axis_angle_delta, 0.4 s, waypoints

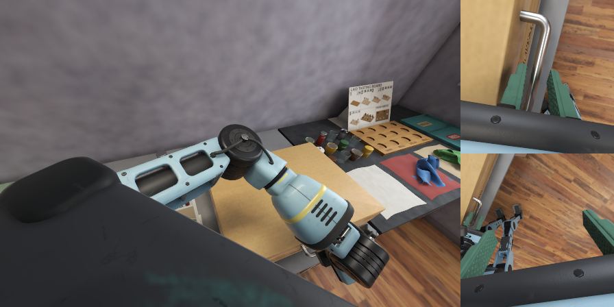R 409 -434 1237, 0 0 -100, 0 -100 0, 110. L 338 -165 909, 36 -8 -93, -69 -69 -21, 28. Base. Head 26 43. Camera 86 36 1447, 66 32 -68, 43 -90 0

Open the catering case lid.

right position: 0.0 0.0 0.0
left position: 0.3 0.0 -0.8; gripper: 2.7
base: 0.0 0.0 0.0
head: -0.1 0.0
